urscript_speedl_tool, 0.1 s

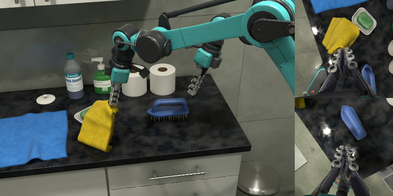R 144 682 1120, -32 95 -2, 63 23 74, 0. L -132 667 1045, -24 95 18, -10 -21 97, 3. Camera 845, -1 54 84, 100 3 0

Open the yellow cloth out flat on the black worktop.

speedl(in_tool([-0.069, 0.008, 0.023, 0.16, 0.16, 0.64]), a=5) # right
rq_move(255) # right
speedl(in_tool([-0.171, -0.063, 0.108, 0.00, 0.00, 0.00]), a=5) # left
rq_move(255) # left
